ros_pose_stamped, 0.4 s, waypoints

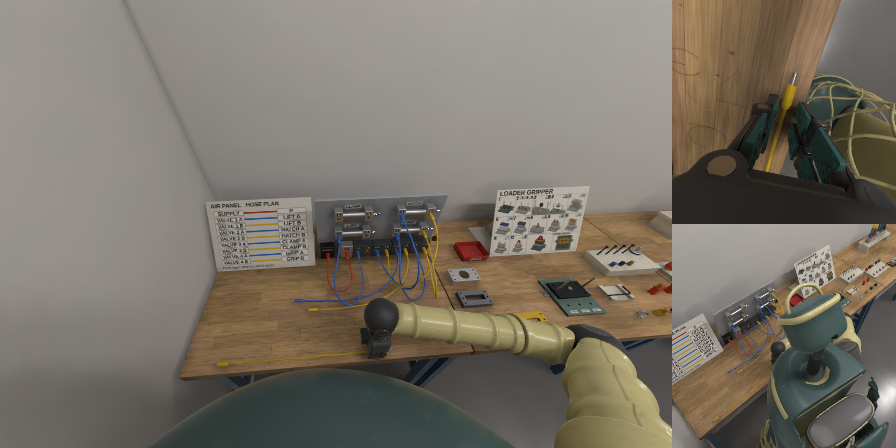R 395 -92 33, 1 -5 -100, -99 -15 0, 24. Head 6 43. Camera 133 8 811, 73 7 -68, 10 -100 0
pose: {position: {x: 0.3955, y: -0.0921, z: 0.0327}, orientation: {x: 0.760, y: -0.650, z: 0.021, w: 0.017}}
gripper: {position: 0.0238}
head: {pan: 0.099, tilt: 0.751}

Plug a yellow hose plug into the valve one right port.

pose: {position: {x: 0.3965, y: -0.0921, z: 0.0214}, orientation: {x: 0.760, y: -0.650, z: 0.022, w: 0.017}}
head: {pan: 0.096, tilt: 0.749}
